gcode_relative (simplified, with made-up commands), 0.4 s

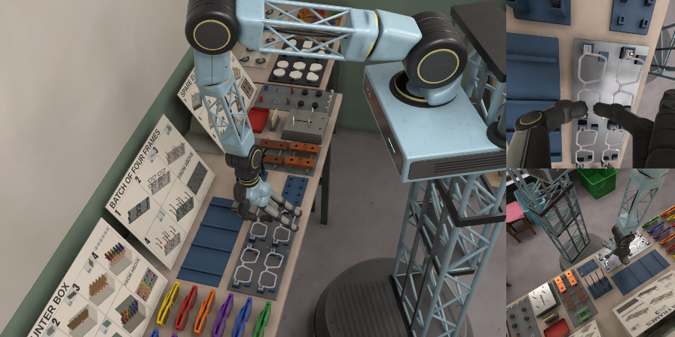R 486 -75 59, -9 4 -100, -93 35 10, 9, tips 0 -17 158, 30 123 159, 0 15 160, -30 125 157. Camera 532 1026 1390, -3 -71 -71, -99 11 -7

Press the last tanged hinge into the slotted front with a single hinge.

G91 G1 X-41.3 Y-64.3 Z-1.3 A0.0 B0.0 C0.0 S8.8
